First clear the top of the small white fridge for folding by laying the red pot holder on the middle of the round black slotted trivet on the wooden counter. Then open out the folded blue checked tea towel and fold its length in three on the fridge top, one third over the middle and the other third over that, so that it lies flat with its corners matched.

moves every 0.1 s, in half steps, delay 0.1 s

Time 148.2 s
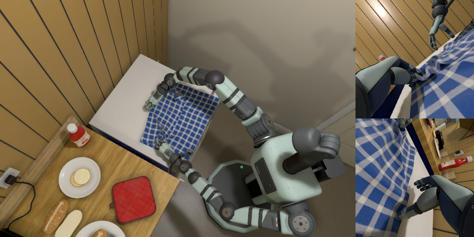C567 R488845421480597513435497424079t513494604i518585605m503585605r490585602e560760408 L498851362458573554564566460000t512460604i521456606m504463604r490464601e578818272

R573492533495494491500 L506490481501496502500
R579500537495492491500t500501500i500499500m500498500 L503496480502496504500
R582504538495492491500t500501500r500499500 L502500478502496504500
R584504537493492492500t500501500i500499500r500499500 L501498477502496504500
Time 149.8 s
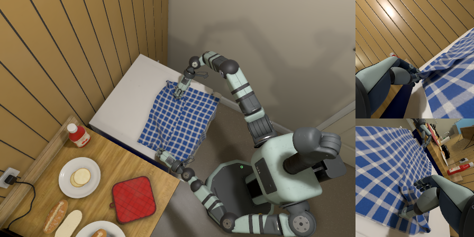C567 R530846440493600502446498416073t513496604i517582605m503583605r490583602e577759422 L498849351451569553564570468000t512460604i521456606m504463604r490464601e578821261

hold
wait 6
R500502496t500501500m500499500
R497506495498498501500t500505500i500496500m500496500r500496500
R494508494t500506500m500495500r500495500
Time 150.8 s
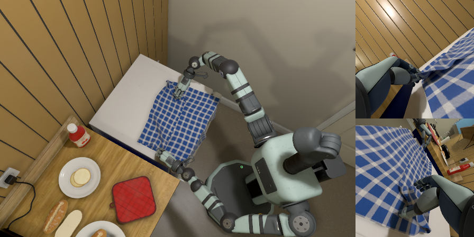C567 R529847440493600502446498416073t513497604i517582605m503582605r490583602e577759422 L498849351451569553564570468000t512460604i521456606m504463604r490464601e578821261

R494508494497498499500t500505500i500495500m500495500r500494500
R494508494497496499500t500505500i500496500m500495500r500495500
R494506494t500505500i500495500m500495500r500495500
R494506494498498501500t500505500i500496500m500495500r500495500
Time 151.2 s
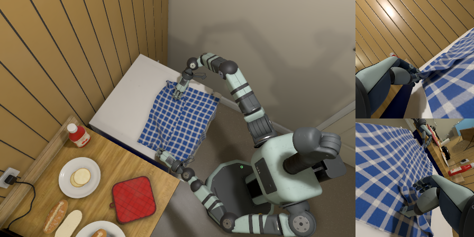C567 R527849439493600500448497415060t513503604i517576605m503576605r490576602e577762423 L498849351451569553564570468000t512460604i521456606m504463604r490464601e578821261

R497508495498498501500t500505500i500496500m500495500r500495500
R500508496t500505500i500496500m500495500r500495500
R500506496i500496500m500495500r500496500
R503506496t500501500i501500500m500499500
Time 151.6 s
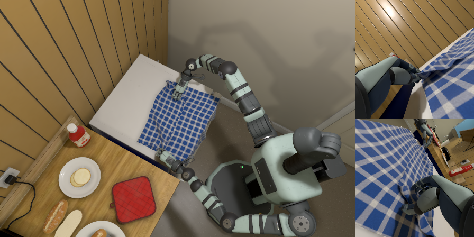C567 R526851438493600499449496414049t513509604i517571605m503570605r490570602e577765424 L498849351451569553564570468000t512460604i521456606m504463604r490464601e578821261

R504506498t500505500i500497500m500499500r500496500
R504504500t500501500i500499500m500499500r500499500
R505500502t500504500i500495500m500495500r500496500
R506498503t500504500i500495500r500496500
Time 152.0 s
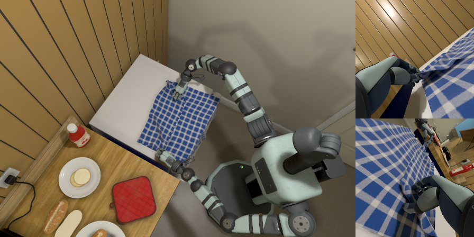C567 R526852438493600499448496414044t513512604i518569605m503568605r490567602e576766424 L498849351451569553564570468000t512460604i521456606m504463604r490464601e578821261

R506496503m500495500r500495500
R506496503t500504500i500495500m500495500r500495500
R505496502t500504500i500495500m500495500r500495500
R505498502t500504500i500494500m500495500
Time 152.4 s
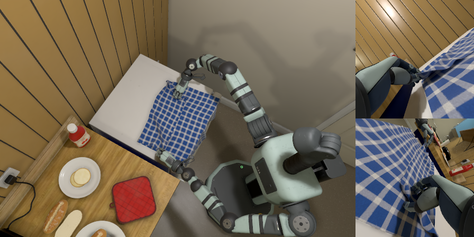C567 R527852439493600499448496414034t513516604i518563606m504562605r490562602e577766424 L498849351451569553564570468000t512460604i521456606m504463604r490464601e578821261

R506498503t500504500i500494500m500495500r500496500
R506496503t500504500i500495500m500496500r500496500
R506496503t500504500i500495500m500495500r500495500
R505496502t500504500i500496500
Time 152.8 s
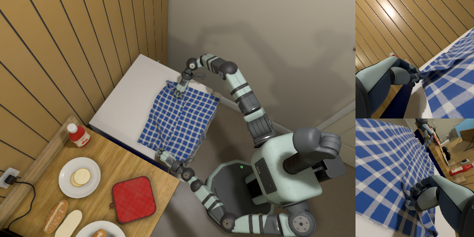C567 R527852440493600499448496414023t513521605i518556606m504556605r490557602e578767425 L498849351451569553564570468000t512460604i521456606m504463604r490464601e578821261

R505498502t499504500i500495500m500496500r500496500
R506498503502500499500t499504500m500496500r500496500
R506498503t500505500i500495500m500495500r500495500
R505496502t500505500
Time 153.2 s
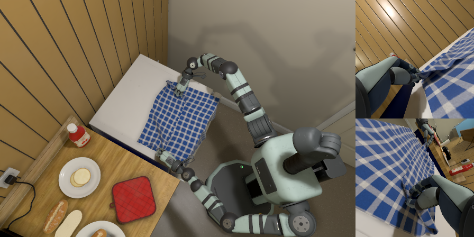C567 R528852441494600500448496414014t512525605i518551606m504551605r490552602e578767425 L498849351451569553564570468000t512460604i521456606m504463604r490464601e578821261

R505496502t500505500i500495500m500496500r500496500
R506496503502500499500t500505500i500493500m500495500r500495500
R506498503t500505500m500495500r500495500
Rt500505500i500492499m500495500r500495500
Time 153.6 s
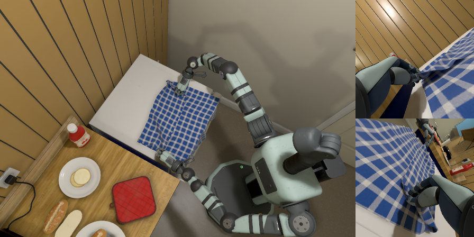C567 R529852442494600500448497414003t513530605i518546606m504546605r490547602e578767425 L498849351451569553564570468000t512460604i521456606m504463604r490464601e578821261

R504496498t500506500i500493498m500495500r500495500
R508486502t500507499m500494499r500495500
R513476507t500509499m500494499r500495500
R515470510t500509497m500497498
